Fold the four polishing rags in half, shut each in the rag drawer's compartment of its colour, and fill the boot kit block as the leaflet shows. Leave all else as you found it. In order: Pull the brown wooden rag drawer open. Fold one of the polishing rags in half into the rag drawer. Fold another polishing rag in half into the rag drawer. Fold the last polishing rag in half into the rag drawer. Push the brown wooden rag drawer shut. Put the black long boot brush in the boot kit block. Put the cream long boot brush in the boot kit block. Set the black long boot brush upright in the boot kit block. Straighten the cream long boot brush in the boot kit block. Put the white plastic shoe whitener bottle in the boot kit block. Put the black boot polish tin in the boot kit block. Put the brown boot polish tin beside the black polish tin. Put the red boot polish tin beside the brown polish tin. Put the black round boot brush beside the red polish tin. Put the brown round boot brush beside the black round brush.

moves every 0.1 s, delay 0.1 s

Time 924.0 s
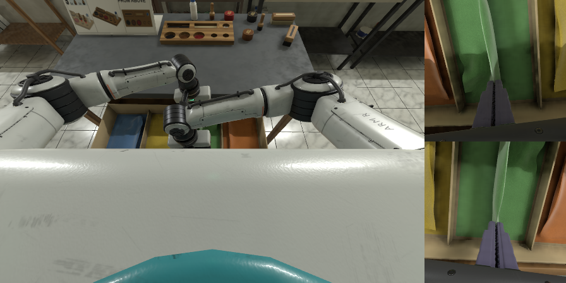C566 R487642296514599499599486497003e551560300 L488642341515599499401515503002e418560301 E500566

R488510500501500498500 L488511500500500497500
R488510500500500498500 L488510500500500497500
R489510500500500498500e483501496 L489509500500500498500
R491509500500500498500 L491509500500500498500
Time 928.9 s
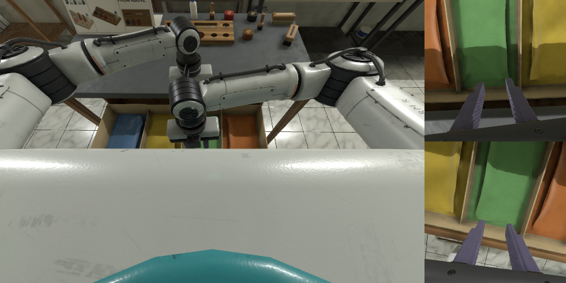C566 R489621294500600499600500505040e564551303 L485620343501600500400501492040e420548305 E500566

R503500487497503499484 L490490499500492500503
R504500484496503499500 L488487498500490500500e488491498
R504500482496503500482 L485485498500488500505
R504500481496503500500 L484483498500486500500
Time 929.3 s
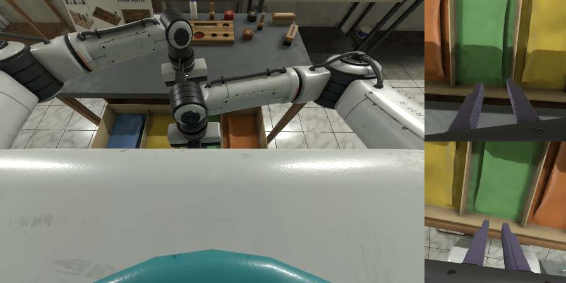C566 R490621288500600494600500500016e565553303 L480614342501600501403501477045e415545305 E500566

R503501482496503500496 L484482498499485500500
R503502485496502500500 L483483498499484500500
R502502488497502500500 L484485498500484500500
R502502490 L485485498500484501500
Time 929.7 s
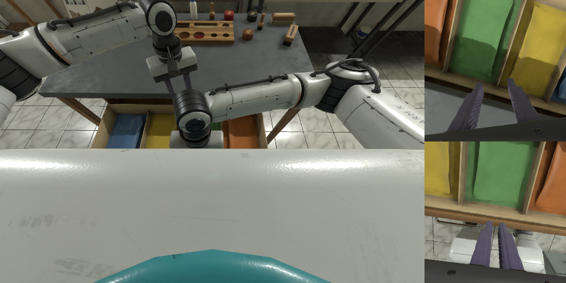C566 R491622281499599488600500497012e566555302 L473607342501600501411502455045e408542302 E500566

R501503491499500500497 L486486498499484501505
R501503492 L486486498499484500500
R501503492499500500500 L486487498500484500503
R501503493 L486487497500484500500
